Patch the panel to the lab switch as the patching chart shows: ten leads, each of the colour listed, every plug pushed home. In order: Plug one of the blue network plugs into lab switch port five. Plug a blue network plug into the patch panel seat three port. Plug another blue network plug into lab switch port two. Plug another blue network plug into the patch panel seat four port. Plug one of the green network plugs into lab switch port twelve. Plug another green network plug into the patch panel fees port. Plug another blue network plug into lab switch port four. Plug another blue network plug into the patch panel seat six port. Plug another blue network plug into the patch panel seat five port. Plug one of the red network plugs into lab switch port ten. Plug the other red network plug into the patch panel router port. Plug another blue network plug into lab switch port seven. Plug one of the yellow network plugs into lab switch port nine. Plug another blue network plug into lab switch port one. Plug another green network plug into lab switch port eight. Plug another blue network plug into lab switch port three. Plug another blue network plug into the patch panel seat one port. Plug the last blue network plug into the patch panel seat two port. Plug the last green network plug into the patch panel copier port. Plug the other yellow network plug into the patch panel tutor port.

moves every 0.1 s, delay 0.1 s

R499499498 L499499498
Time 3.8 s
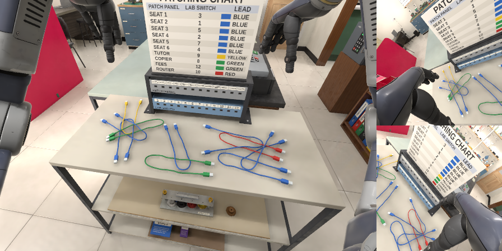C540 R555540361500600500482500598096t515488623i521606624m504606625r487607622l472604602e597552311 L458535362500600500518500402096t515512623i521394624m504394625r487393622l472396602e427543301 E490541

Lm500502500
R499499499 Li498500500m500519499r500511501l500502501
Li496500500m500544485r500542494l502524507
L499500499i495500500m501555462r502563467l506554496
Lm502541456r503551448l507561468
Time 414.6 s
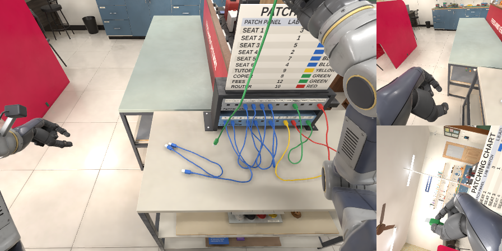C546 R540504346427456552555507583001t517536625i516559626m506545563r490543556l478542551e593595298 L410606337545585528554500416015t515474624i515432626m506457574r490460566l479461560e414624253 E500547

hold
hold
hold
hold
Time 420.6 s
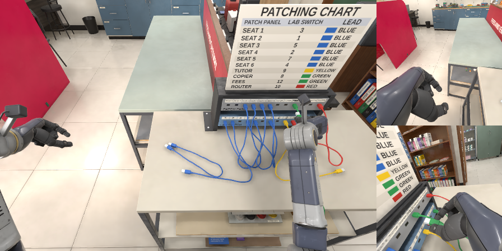C546 R607620372505561579600490501001t517535625i516558626m506545563r490543556l478542551e573630261 L410606337545585528554500416015t515474624i515432626m506457574r490460566l479461560e414624252 E500547

R497535513493500500500t502523491i503477490
R499533513494500500500t501516495i501484494
R500532515496500500500t502516495e506495510
R501531517498500500500
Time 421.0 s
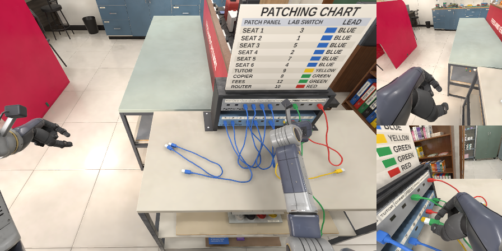C546 R605635378506568573599490501001t517535625i516558626m506545563r490543556l478542551e574628266 L410606337545585528554500416015t515474624i515432626m506457574r490460566l479461560e414624253 E500547

R502526519t502518494i503483494
R501521520t502521492i504480492
R501513515t502523491i504477491
R500507509t503526489i504474488
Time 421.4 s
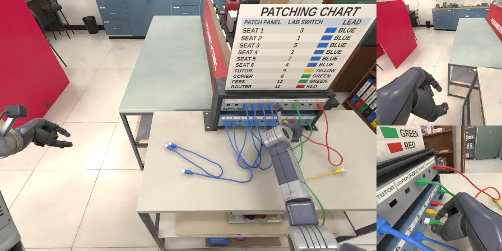C546 R606646387506569572599490502001t517535625i518558626m506545563r490543556l478542551e576625271 L410606337545585528554500416015t515474624i515432626m506457574r490460566l479461560e414624252 E500547

R500502504t503523491i502475489
Rt502515495i500483494
Ri503484494
R500500498
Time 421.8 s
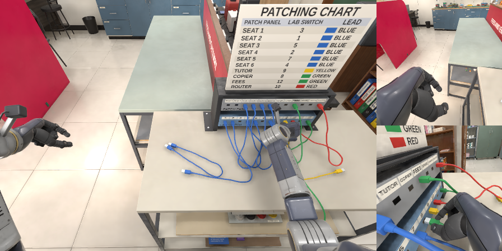C546 R606647389506569572599490501001t518536625i515559626m506545563r490543556l478542551e576624274 L410606337545585528554500416015t515474624i515432626m506457574r490460566l479461560e414624252 E500547

Ri503483494
hold
hold
hold
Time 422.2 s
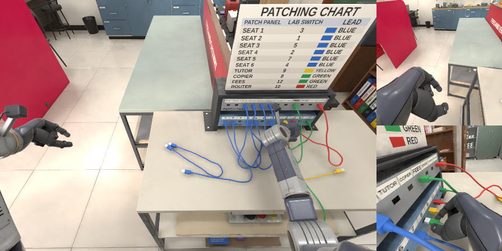C546 R606648389506569572599490501001t518536625i516559626m506545563r490543556l478542551e576624274 L410606337545585528554500416015t515474624i515432626m506457574r490460566l479461560e414624252 E500547

hold
hold
hold
hold
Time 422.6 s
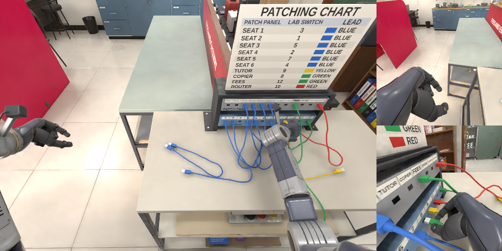C546 R606648389506569572599490502001t518536625i516559626m506545563r490543556l478542551e576624274 L410606337545585528554500416015t515474624i515432626m506457574r490460566l479461560e414624252 E500547

hold
hold
R499498499495500500500
R498498500490501500500
R499498502t500516494i503481493
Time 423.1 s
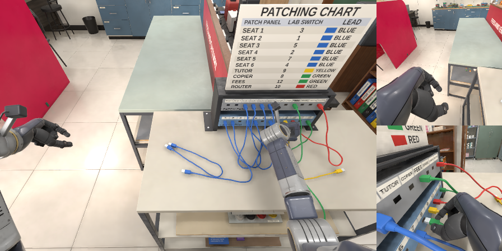C546 R605647389506573568599490502001t518536625i516559626m506545563r490543556l478542551e576624275 L410606337545585528554500416015t515474624i515432626m506457574r490460566l479461560e414624252 E500547

R500499502498500500500t500515495i503483494
R500499501
hold
hold
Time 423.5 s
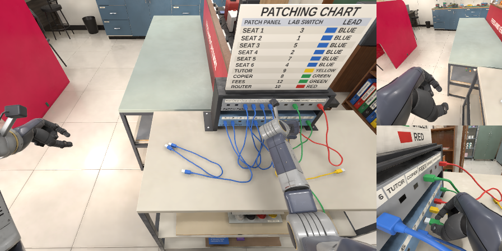C546 R605647389506575565599490502001t517535625i516559626m506545563r490543556l478542551e577622278 L410606337545585528554500416015t515474624i515432626m506457574r490460566l479461560e414624252 E500547

hold
hold
hold
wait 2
R501500498500502502500
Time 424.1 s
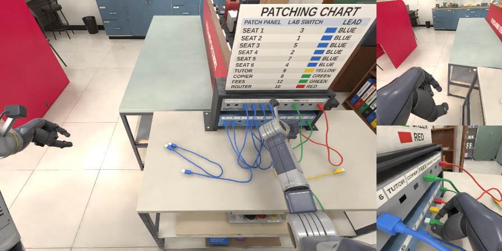C546 R605647390506575565599490502001t517535625i517559626m506545563r490543556l478542551e577622278 L410606337545585528554500416015t515474624i515432626m506457574r490460566l479461560e414624252 E500547

R501500498500504503500
R500500499500503502500
R500500500
hold
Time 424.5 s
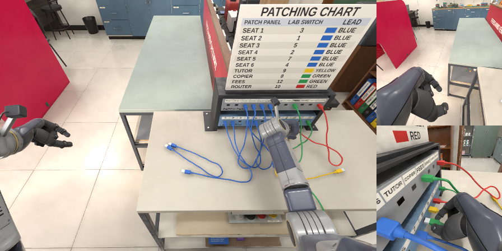C546 R605648389507576565600493498001t517535625i517559626m506545563r490543556l478542551e576622279 L410606337545585528554500416015t515474624i515432626m506457574r490460566l479461560e414624252 E500547

hold
hold
hold
hold
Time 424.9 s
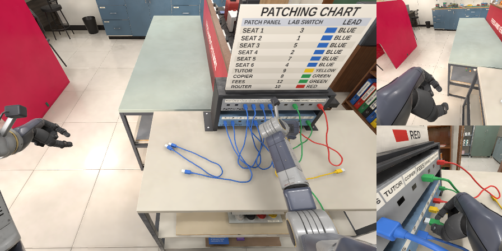C546 R605648389507576565600493498001t517535625i517559626m506545563r490543556l478542551e576622279 L410606337545585528554500416015t515474624i515432626m506457574r490460566l479461560e414624252 E500547

R500499500
hold
hold
R500499499
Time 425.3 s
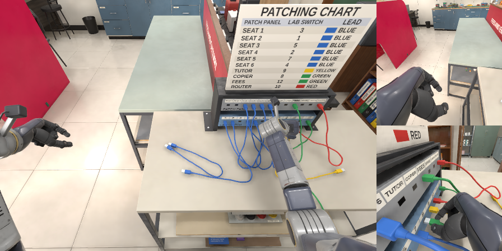C546 R605648390507576565600493498001t517535625i517559626m506545563r490543556l478542551e576621279 L410606337545585528554500416015t515474624i515432626m506457574r490460566l479461560e414624252 E500547

hold
hold
hold
R500499499500502500500
hold
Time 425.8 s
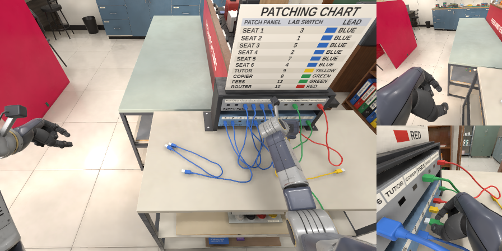C546 R605648390507576565600493498001t517535625i517559626m506545563r490543556l478542551e576621279 L410606337545585528554500416015t515474624i515432626m506457574r490460566l479461560e414624252 E500547

R500499501
R500499503500501500500
hold
Rt503516495i502481493
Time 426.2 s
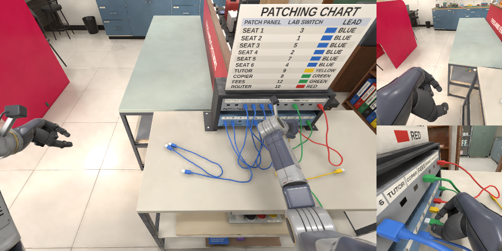C546 R605648390508576565600493496001t516535625i517559626m506545563r490543556l478542551e576621281 L410606337545585528554500416015t515474624i515432626m506457574r490460566l479461560e414624252 E500547

Rt504519493i503478491
Rt504517494i503480492
Rt504520493i504479492
Rt504523492i504476490
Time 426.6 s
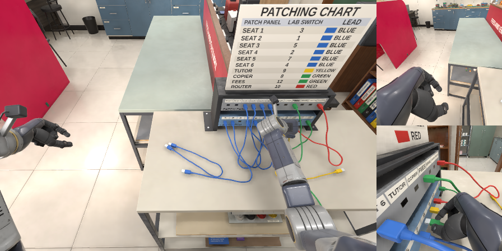C546 R605647391508576565600493495001t516535625i516558626m506545563r490543556l478542551e576621281 L410606337545585528554500416015t515474624i515432626m506457574r490460566l479461560e414624252 E500547

Rt504525490i505474488
Rt504527488i503470485
Rt505530486i504468483
Ri506469484
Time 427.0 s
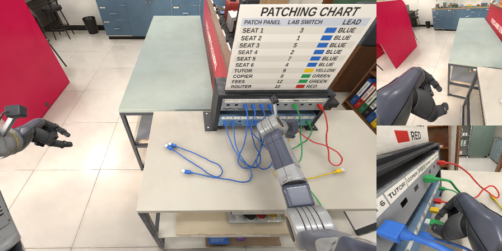C546 R605647391508576565600493495001t516536625i516558626m506545563r490543556l478542551e576621281 L410606337545585528554500416015t515474624i515432626m506457574r490460566l479461560e414624253 E500547

Rt506530487
hold
R501500499501500501500
R501499497
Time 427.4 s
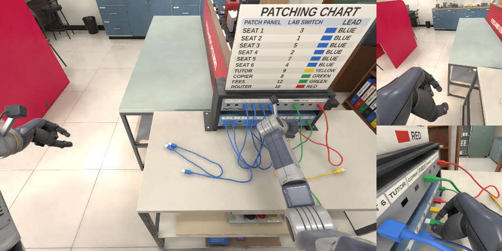C546 R605647391508576565600493495001t516536625i516558626m506545563r490543556l478542551e576621281 L410606337545585528554500416015t515474624i515432626m506457574r490460566l479461560e414624253 E500547

R501498495501501501500
R501499495501501501500t503523491i505476490
Rt500515495i503485494m500501499
R501499500
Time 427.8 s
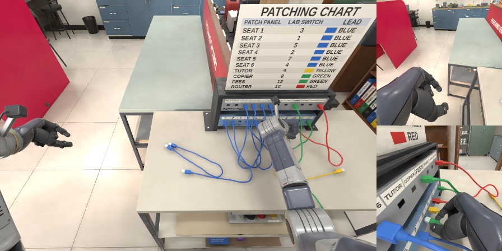C546 R605647389508575566600495495001t519535625i516558626m506545563r490543556l478542551e576621279 L410606337545585528554500416015t515474624i515432626m506457574r490460566l479461560e414624252 E500547

hold
Ri502484494
hold
hold
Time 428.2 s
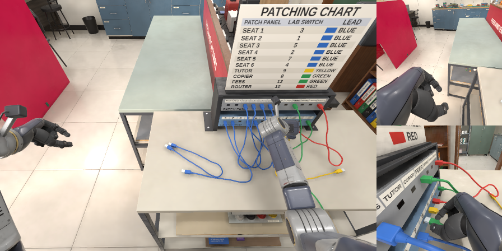C546 R605647390507575566600495495002t519535625i516558626m507546562r490543556l478542551e576621280 L410606337545585528554500416015t515474624i515432626m506457574r490460566l479461560e414624252 E500547

hold
hold
hold
Rt499515495m500499501
hold
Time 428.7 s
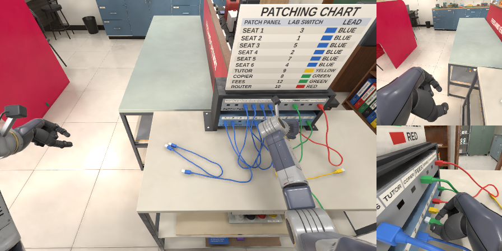C546 R605647390508575566600495495002t519535625i516558626m507546562r490543556l478542551e576621280 L410606337545585528554500416015t515474624i515432626m506457574r490460566l479461560e414624252 E500547

hold
hold
hold
hold
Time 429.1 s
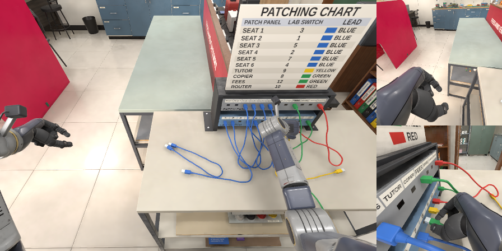C546 R605647390508575566600495495001t518535625i516558626m507545563r490543556l478542551e576621280 L410606337545585528554500416015t515474624i515432626m506457574r490460566l479461560e414624252 E500547

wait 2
R500499498
R500499497
R500500496498496499500t499515495i503483494
R500500498496492498500
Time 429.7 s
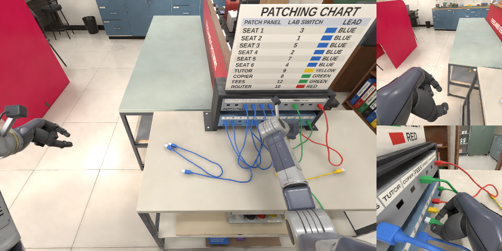C546 R605647389507575566600494495001t518535625i516558626m507545563r490543556l478542551e576622279 L410606337545585528554500416015t515474624i515432626m506457574r490460566l479461560e414624252 E500547

R501500501497494499500
R501500502
R500500502
hold
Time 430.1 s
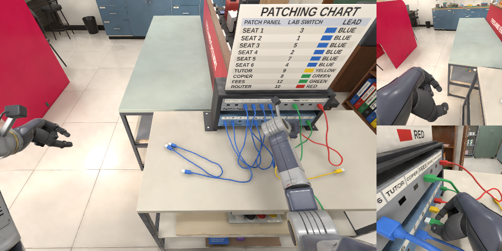C546 R605648390504577563600493503001t517535625i516559626m507545563r490543556l478542551e577622279 L410606337545585528554500416015t515474624i515432626m506457574r490460566l479461560e414624252 E500547

hold
hold
hold
R501499499
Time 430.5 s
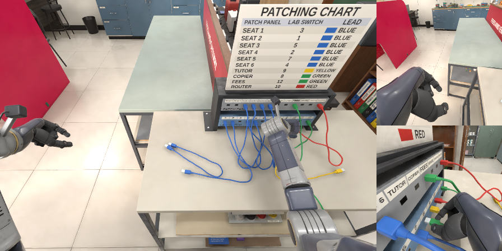C546 R605648390504577563600493502001t517535625i516559626m507545563r490543556l478542551e577621279 L410606337545585528554500416015t515474624i515432626m506457574r490460566l479461560e414624252 E500547

hold
hold
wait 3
R500499499500501500500
R501500500500503500500
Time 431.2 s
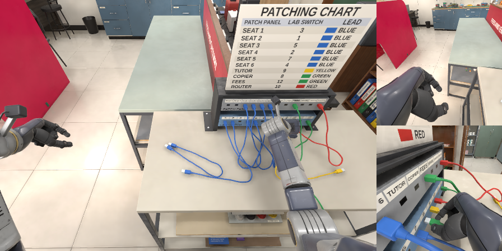C546 R605647390504577563600493502001t517535625i516559626m507545563r490543556l478542551e577621279 L410606337545585528554500416015t515474624i515432626m506457574r490460566l479461560e414624252 E500547

R501500501
R501499502
hold
R500499500
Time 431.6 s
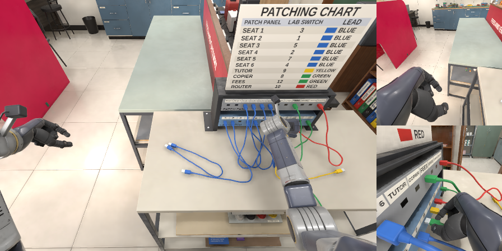C546 R606647391506577563600493500001t516535625i516559626m507545563r490543556l478542551e577621280 L410606337545585528554500416015t515474624i515432626m506457574r490460566l479461560e414624252 E500547

hold
hold
Rt502518494i504480493
Rt502521492i504477491
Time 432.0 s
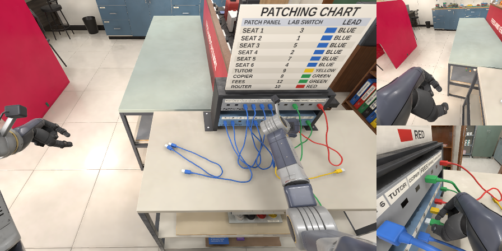C546 R606647391505577563600493500001t516535625i516559626m507545563r490543556l478542551e577620281 L410606337545585528554500416015t515474624i515432626m506457574r490460566l479461560e414624252 E500547

Rt501518494i502480492
Rt501521492i501477490
Rt501518494i502480492
Rt502515495i503483494
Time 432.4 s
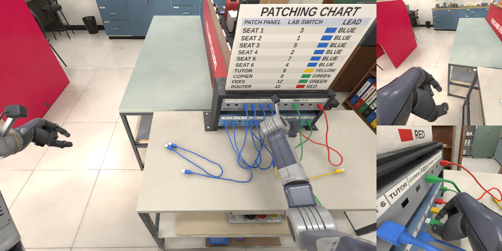C546 R606647391505577563600493500001t516535625i516558626m507545563r490543556l478542551e577620281 L410606337545585528554500416015t515474624i515432626m506457574r490460566l479461560e414624252 E500547

hold
R499499500500503501500
R498499502499505501500
R498499503500504501500
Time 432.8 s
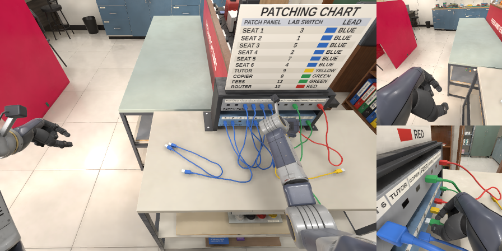C546 R605647391507578563600494497001t516535625i516558626m507545563r490543556l478542551e576620281 L410606337545585528554500416015t515474624i515432626m506457574r490460566l479461560e414624252 E500547

R498499503500503501500t502517494i503482493
Rt502520493i503479491
Rt503523492i504476490
Rt503525490i505474488
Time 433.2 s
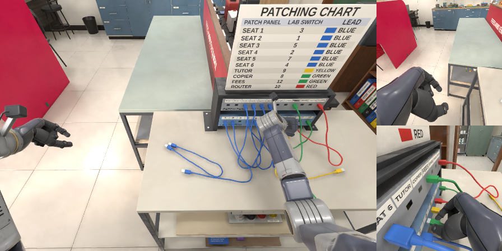C546 R605647392508578562600495493001t516535625i515558626m507545563r490543556l478542551e576619284 L410606337545585528554500416015t515474624i515432626m506457574r490460566l479461560e414624253 E500547

Rt504528488i506471486
Rt504531486i506469484
Rt504535483i507465481
R498499503501502500500t505540478i509460475
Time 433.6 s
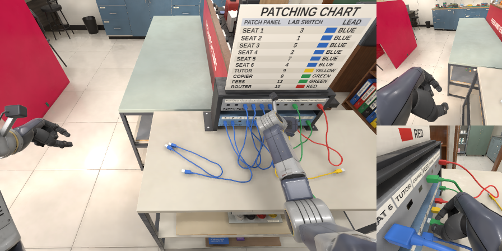C546 R605647392508578562600495493001t516536625i516558626m507545563r490543556l478542551e576618284 L410606337545585528554500416015t515474624i515432626m506457574r490460566l479461560e414624252 E500547

R497499506501503500500i509459475
R497500508500502500500t506540477i509459474
R498500510t507539478
hold
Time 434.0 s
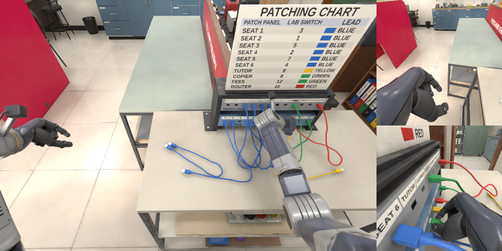C546 R604647394511578561599495489000t515538624i515560626m507545563r490543556l478542551e575617288 L410606337545585529554500416015t515474624i515432626m506457574r490460566l479461560e414624253 E500547

Rt507537480
R501500499501497500500
R502500495501495500500i510455473
R501500495500496500500
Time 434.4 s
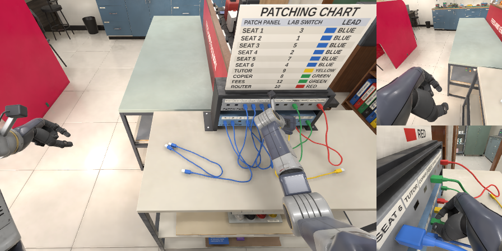C546 R605647394509578562600495492000t516539624i516560626m507545563r490543556l478542551e575617287 L410606337545585528554500416015t515474624i515432626m506457574r490460566l479461560e414624253 E500547

Rt505534482i509458475
Rt504530485i508461478
Rt505531485i509460478
Rt503526488i506467484
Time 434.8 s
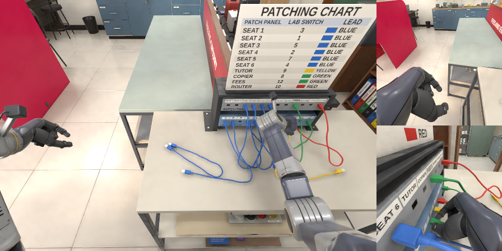C546 R605647393508578562600494494000t517538624i516560626m507545563r490543556l478542551e576618285 L410606337545585528554500416015t515474624i515432626m506457574r490460566l479461560e414624252 E500547

Rt501510497i502488497
Rt500500499i500502500
Rt499499500i499503500
Rt499498499i499503499
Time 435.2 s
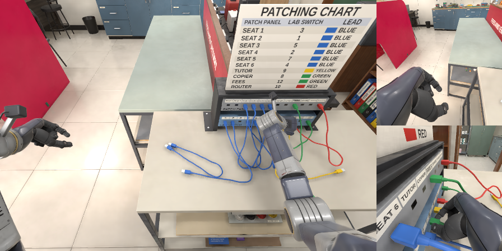C546 R605647393508578562600494495002t517536624i516562627m507545563r490543556l478542551e576618285 L410606337545585528554500416015t515474624i515432626m506457574r490460566l479461560e414624252 E500547

Rt500497500i500503500
Rt499492500i500506499m500499505r500498504l500498504
R501499499i500503499m500499504r500499504l500499503
Ri500501499m500499508r500498507l501498506
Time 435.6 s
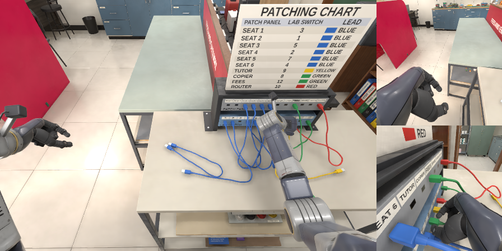C546 R605647393508578562600495494008t516532624i515567626m507544565r490542558l478541553e576618285 L410606337545585528554500416015t515474624i515432626m506457574r490460566l479461560e414624252 E500547

Rt498494501l500500503
Ri500499500m500501504r500500504l500500503
Rt498494501m500500502r500500502l500500502
Rm500500502r500500502
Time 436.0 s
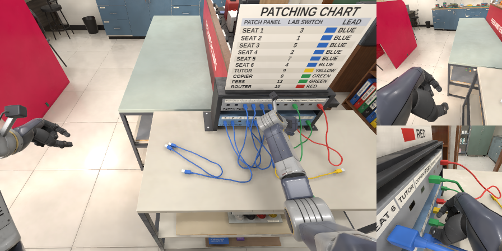C546 R605647393508578562600495494010t516530624i515567625m507544572r490541564l478540557e576618285 L410606337545585528554500416015t515474624i515432626m506457574r490460566l479461560e414624252 E500547

R499497496t498494501
R499492493m499500502r500500501l501500501e504502496
R499484487500499500500e505504492
R500475482500498500500m500500501l501499501
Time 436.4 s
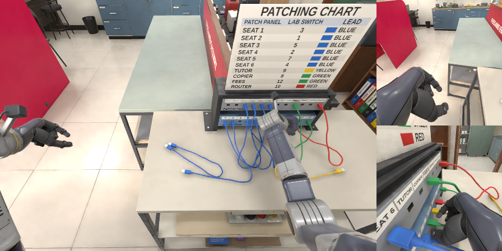C546 R605646392508578562600495495013t515527625i515566625m506543573r490541565l478540559e577619284 L410606337545585528554500416015t515474624i515432626m506457574r490460566l479461560e414624252 E500547

R500468479500497500500t500501500
R501464478501496500500t501503499
R502462478501495500500
R501462480500494500500i500501500
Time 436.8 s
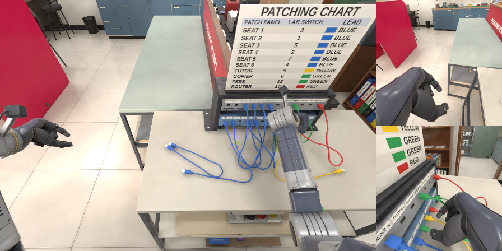C546 R605631382504577563600495500013t514526625i515566625m507543574r490541566l479539559e578622278 L410606337545585528554500416015t515474624i515432626m506457574r490460566l479461560e414624252 E500547

R495466482500493500500
R487473484501492501500t500498500i499502500
R473483488501490501500e500504492
R461493492501488501500
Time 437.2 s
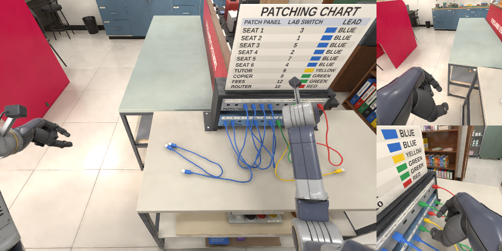C546 R600617375496577564599495511014t515526624i515568625m507543574r490541566l479539559e578623274 L410606337545585528554500416015t515474624i515432626m506457574r490460566l479461560e414624252 E500547

R454498494501486501500
R451500495501485501500
R450500496501485501500
R449500498501485501500
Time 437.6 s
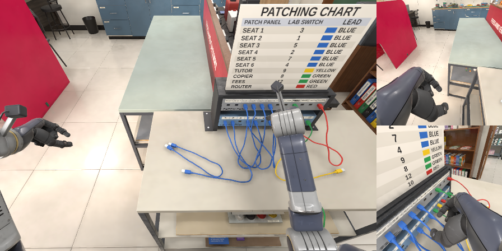C546 R580617373482576562595496532016t515525624i515568625m507543574r490541566l479539559e575626271 L410606337545585528554500416015t515474624i515432626m506457574r490460566l479461560e414624252 E500547

R450502499501485502500e495502497
R450506499501485502500e496502496
R451512498501485502500e494504494
R452516498501485501500e493505492
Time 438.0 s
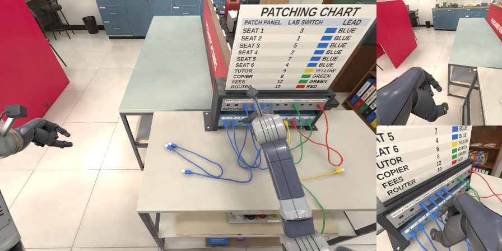C546 R556619372467575558585497552016t515525624i515568625m507543574r490541566l479539559e572627269 L410606337545585528554500416015t515474624i515432626m506457574r490460566l479461560e414624252 E500547

R454522498501485501500
R456527498501485502500
R458531499501486502500
R459532500500486502500
